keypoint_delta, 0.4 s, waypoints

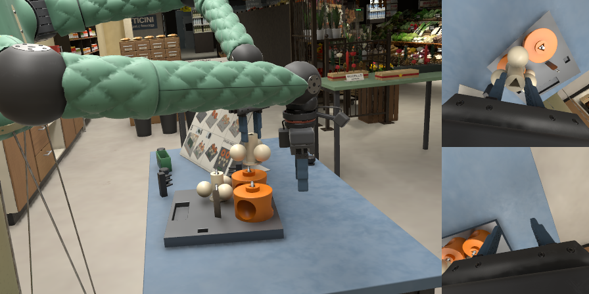R 149 337 883, 0 100 0, -10 0 -99, 62. L 61 309 1179, 0 100 0, -79 1 -61, 37. Base. Camera 1354, -2 27 96, 100 8 0

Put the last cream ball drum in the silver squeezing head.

R500500500500501500500501500 L403499408527501526472501475 B500500500
